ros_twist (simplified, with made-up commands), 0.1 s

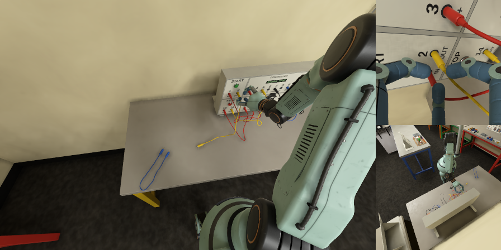R 567 -183 221, 88 17 -45, -48 24 -84, 23, tips 0 -19 133, 17 10 132, -17 10 132. Base. Head -9 54. Camera 40 199 762, 58 -9 -81, -15 -99 0

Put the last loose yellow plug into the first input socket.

twist: {linear: {x: -0.091, y: 0.012, z: 0.064}, angular: {x: -0.09, y: 0.01, z: 0.43}}
gripper: {position: 0.023}
thumb: {thumb_x: 0.000, thumb_y: 0.000, thumb_z: 0.000}
index: {index_x: 0.000, index_y: 0.000, index_z: 0.000}
middle: {middle_x: 0.000, middle_y: 0.000, middle_z: 0.000}
cmd_vel: {linear: {x: 0.000, y: 0.000}, angular: {z: 0.00}}
head: {pan: 0.00, tilt: 0.00}
